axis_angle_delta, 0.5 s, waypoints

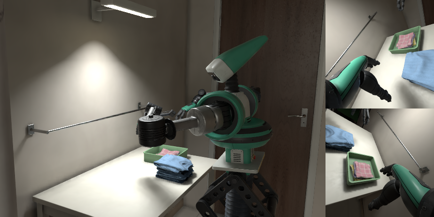R 407 -441 1033, 9 9 -99, 64 75 13, 96, tips 15 -12 123, 21 106 124, 4 107 126, -13 107 122, -28 104 102. L 423 64 1030, 11 -9 -99, -68 72 -14, 96, tips 15 12 123, 21 -101 126, 4 -106 126, -13 -107 122, -28 -104 102. Base. Camera -242 1321 1414, 42 -90 -15, -91 -42 1

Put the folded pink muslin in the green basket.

right position: -2.4 -0.6 0.1; rotation: 0.12 -0.07 -0.99 10.6; thumb: 0.0 0.0 0.0; index: 0.0 -0.1 0.0; middle: 0.0 0.0 0.0; ring: 0.0 0.0 0.0; little: 0.0 0.0 0.0
left position: -0.1 6.5 0.0; rotation: -0.07 0.01 1.00 7.1; thumb: 0.0 0.0 0.0; index: 0.0 -0.4 -0.1; middle: 0.0 0.1 0.0; ring: 0.0 0.0 0.0; little: 0.0 0.1 0.0
base: 0.0 0.0 0.0
